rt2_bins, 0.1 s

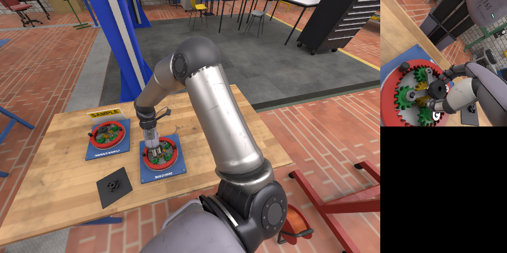R 397 -73 76, 1 0 -100, -91 41 -1, 45, tips 13 10 105, 20 68 105, 5 68 105, -8 33 55. Base. Head -35 54. Camera 111 -43 589, 48 -34 -81, -57 -82 0

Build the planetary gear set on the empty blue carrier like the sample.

0 128 128 127 127 127 153 112 128 128 128 128 128 128 128 128 128 128 128 128 128 128 128 128 128
